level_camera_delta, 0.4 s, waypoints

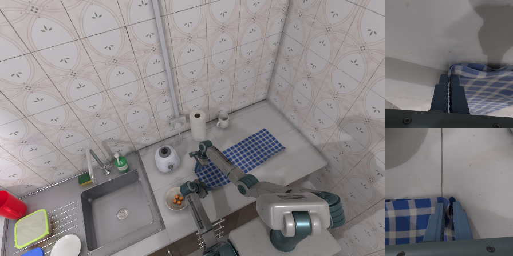R -74 1360 738, -32 90 -28, -47 11 88, 11. L -1 1350 592, 58 76 31, -48 0 88, 2. Camera 2236, -6 77 63, 100 8 0

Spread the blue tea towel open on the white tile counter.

R504502495498500499497 L500500501500500500502
